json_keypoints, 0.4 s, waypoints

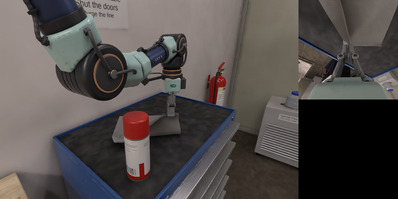R 442 40 93, -1 -1 -100, 74 68 -1, 4. Base. Camera -19 -264 354, 70 62 -36, 66 -75 -2
{"arm": {"points": [442.7, 40.7, 212.6, 433.4, 32.0, 92.7, 450.8, 48.0, 92.6]}, "base": [0.0, 0.0, 0.000]}

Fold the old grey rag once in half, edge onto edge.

{"arm": {"points": [500.4, 88.4, 201.7, 492.6, 81.4, 81.7, 507.3, 94.9, 81.7]}, "base": [-0.2, -0.2, 0.000]}
